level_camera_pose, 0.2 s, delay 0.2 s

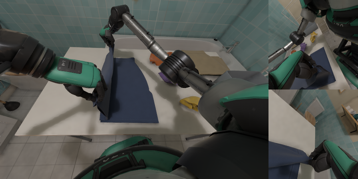R -137 344 564, 9 97 24, -93 -1 36, 0, tips 16 33 124, 21 48 125, 3 47 126, -12 48 122, -27 49 109. L -106 256 135, 0 100 0, -97 0 -24, 0, tips 16 -42 124, 22 -56 126, 2 -52 127, -13 -47 122, -27 -49 110. Base. Head -20 49. Camera 468, 4 83 55, 100 -5 0
R466586391509597524407499536000t500500500i500500500m500500500r500500500l500500500 L473564284500600500403500476000t500500500i500500500m500500500r500500500l500500500 B500500500 E500500

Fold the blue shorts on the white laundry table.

R471589391508597522406500534000t505542477i497475487m503487492r500501500 L483572283500600499403500478000t505459474i498525488m503516491
